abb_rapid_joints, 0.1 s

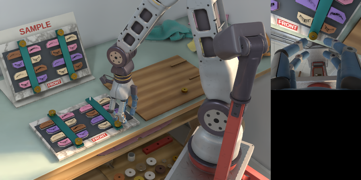R joints 0 14 138 0 32 92, 630 0 81, -7 0 -100, -3 -100 0, 36, tips 19 -26 147, 18 26 147, -18 26 147, -18 -25 146. Torso joints 383. Base. Camera 94 1056 1051, 34 -73 -59, -89 -46 5
MoveAbsJ [0.1,14.1,137.9,0.1,31.8,91.7], vmax, fine, tool0;
g_MoveTo 35.6;
Set_thumb [18.8,-25.8,146.6];
Set_index [18.4,25.8,146.5];
Set_middle [-18.4,25.6,146.6];
Set_ring [-18.4,-25.5,146.5];
Set_torso [383.1];
Set_base [0.0,0.0,0.0];

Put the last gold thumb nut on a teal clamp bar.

MoveAbsJ [7.2,11.9,139.3,-3.3,32.2,66.1], vmax, fine, tool0;
g_MoveTo 35.8;
Set_thumb [18.0,-25.6,146.0];
Set_index [18.4,26.0,146.4];
Set_middle [-18.4,26.1,146.7];
Set_ring [-18.4,-25.9,146.6];
